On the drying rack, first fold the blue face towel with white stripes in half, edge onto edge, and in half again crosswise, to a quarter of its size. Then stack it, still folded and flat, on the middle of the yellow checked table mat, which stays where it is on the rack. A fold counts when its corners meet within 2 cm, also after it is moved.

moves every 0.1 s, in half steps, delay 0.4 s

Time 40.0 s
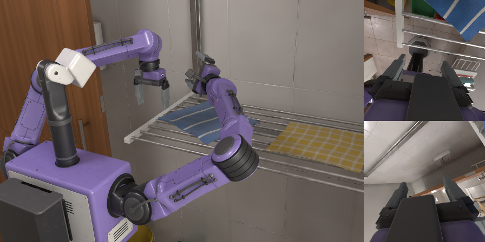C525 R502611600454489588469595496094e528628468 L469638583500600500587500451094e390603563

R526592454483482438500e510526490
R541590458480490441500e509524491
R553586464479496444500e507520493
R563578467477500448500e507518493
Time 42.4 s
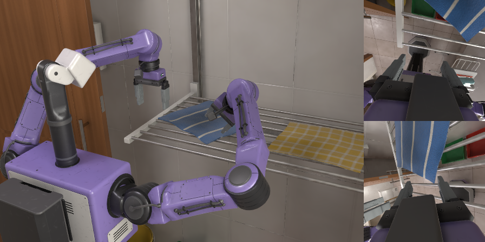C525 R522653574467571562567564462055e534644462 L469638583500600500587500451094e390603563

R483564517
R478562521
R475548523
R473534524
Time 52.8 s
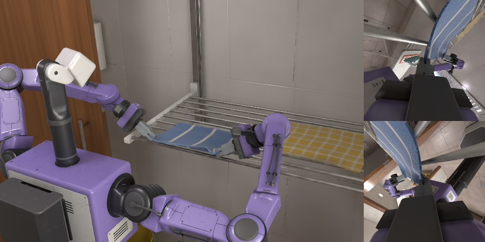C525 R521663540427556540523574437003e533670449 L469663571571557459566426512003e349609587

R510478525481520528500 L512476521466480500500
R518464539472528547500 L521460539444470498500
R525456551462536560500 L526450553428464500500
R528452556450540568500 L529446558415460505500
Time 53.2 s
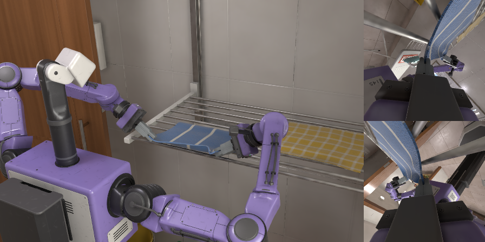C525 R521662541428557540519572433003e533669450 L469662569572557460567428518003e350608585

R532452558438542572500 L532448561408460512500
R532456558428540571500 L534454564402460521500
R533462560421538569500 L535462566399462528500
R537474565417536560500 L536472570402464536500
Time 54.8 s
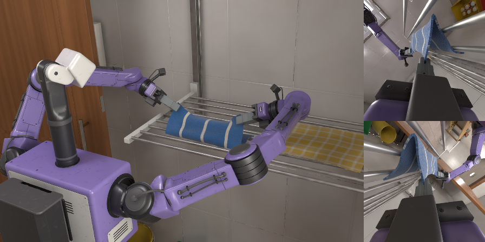C525 R542655579423546545436442450003e536638486 L492655609577547457510558581003e378614591

hold
R504506502 L499508506
hold
hold
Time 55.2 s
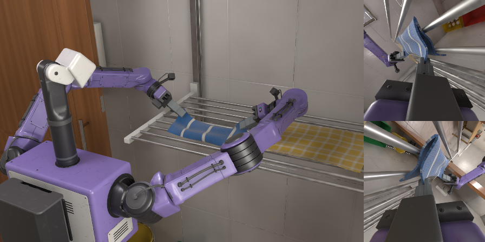C525 R546664585429557541430442459003e534637496 L495664616571558460498558581003e387618591

hold
hold
hold
hold
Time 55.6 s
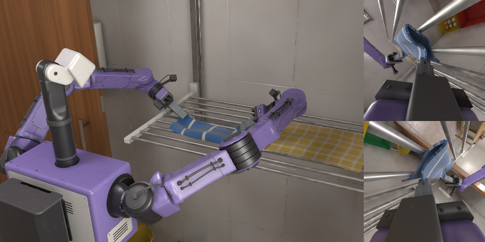C525 R546665586430559541428443460003e534637496 L495665616571559461497558582003e388619591

hold
hold
hold
hold
hold
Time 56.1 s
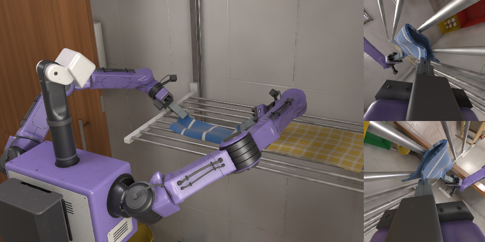C525 R546665586430559541428443460003e534637496 L495665616571559461497558582003e388619591

R504500502502498499500 L498502504503502500500
R506500505502498499510 L499502506503502500510
R506498505502498499507 L499500506503502500507
R505496504500498500514 L499498506503502500517
R501494502 L500496503
R503494500502498499504 L498494504503500500520
R516492491505496496500 L484494509506502498500
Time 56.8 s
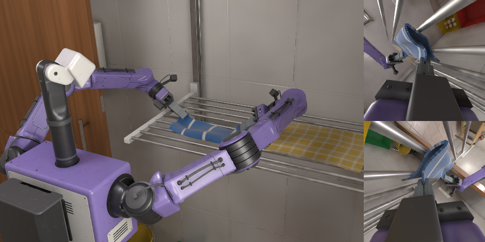C525 R547665586430559541428443459010e534638498 L495665616570559460498557582003e388619591

R532490482510492493500 L468490518510508497504
R546488474515486487500 L453488524518514494500
R547486473520478480508 L449484525529522492506
R535484477532466472500 L458484518542534487500
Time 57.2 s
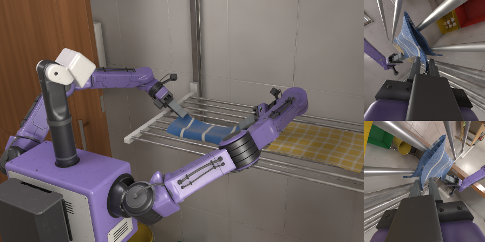C525 R547664586430559540429444458023e533638499 L495664617570560461498556583023e388619591

R519484482546452464506 L472484505556548482506
R504484482562434453500 L483484493575566473500
R498484480575420443507 L487482485587580467506
R492484479580412440500 L486484481593588465500
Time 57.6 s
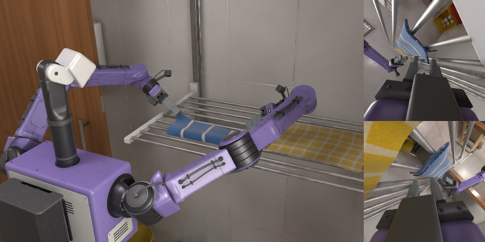C525 R555662582432561539429456444031e533639502 L487662621569562462510543590032e383617592

R490486480581410442504e510502466 L486486481592592463505
R490490483576412445500 L489492481587588467500
R491494484570418450505 L493494483579584470505
R492496486563422454500 L497496482572578473500
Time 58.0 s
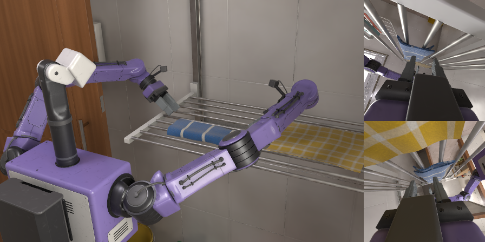C525 R555659579435566537448496415044e533639501 L485659620565567464546504589044e381616592

R493496487558424458506 L499496481567576474505
R493496487554426459500 L502498479564574476500
R493498487552428460505 L503498480561572478505
R493500487549430462500 L506498481558570478500
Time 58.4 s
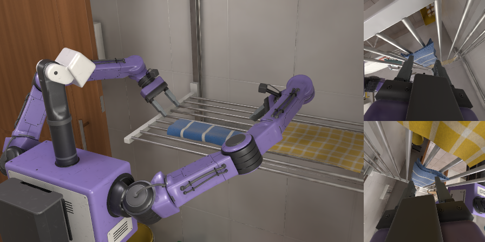C525 R554658576440572535506547412053e535639494 L483658617560572466579453540054e378615592

R495500489545436467500 L509498481552564480500
R497500492531454478500 L507500485537546486500
L504500492
R497500500506490495500
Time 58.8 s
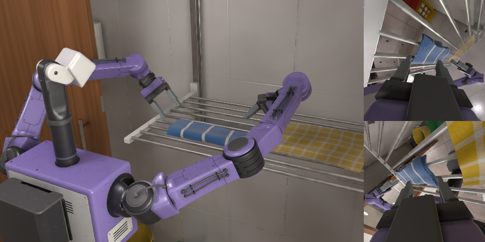C525 R552657574443575533551563442064e536640492 L484657613557576468576437487064e377615593

L500500500
hold
hold
R489524505e507518493 L502524496
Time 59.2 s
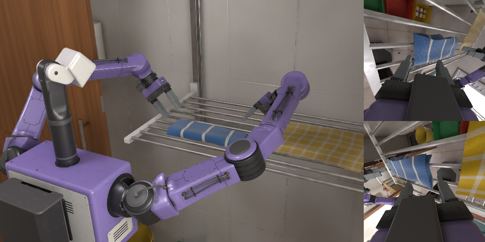C525 R552657573444577532567564462064e536641491 L485657612556577469567436462064e378616593

R478548511498502501500 L504548495
R471560514 L508560494
R468554518 L513554493
R467540516 L517542490
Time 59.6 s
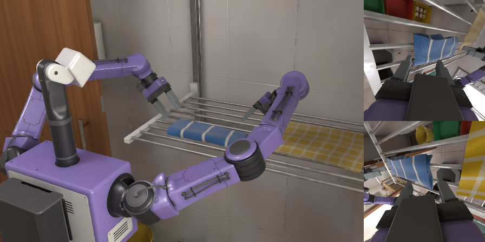C525 R552658573444577532567564463064e536641490 L485658611556577469567436462064e378616593

R466528517 L522530486
R469518515 L526518484
R473512514500500500474 L526512484499500498474
R480504510 L522504486
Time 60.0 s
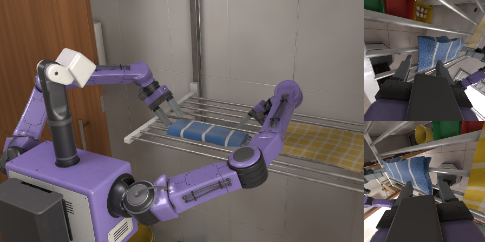C525 R547667576444577531567564462064e538645488 L487667610556577469567436462064e379618594

R486498508500500500460 L516498491499500498460
R491488504500500500481 L508490497500500500460
R494482502500500500490 L502482499500500500460
R498480501500500500490 L500480500500500500460
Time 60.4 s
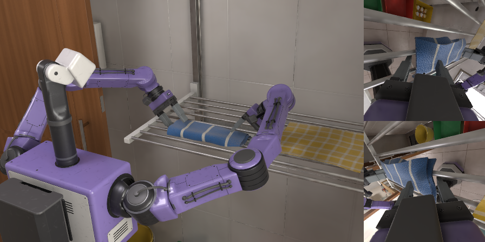C525 R542670578444577531567564462046e538646487 L490670608556577469567436462064e382619594

R500482500500500500494 L500480500500500500474
R500488500500500500495
L500492500
R500496500
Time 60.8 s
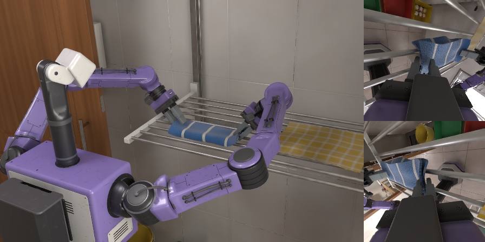C525 R541667579444577531567564462010e538645488 L492668607556577468567436462015e383619594

hold
hold
hold
hold
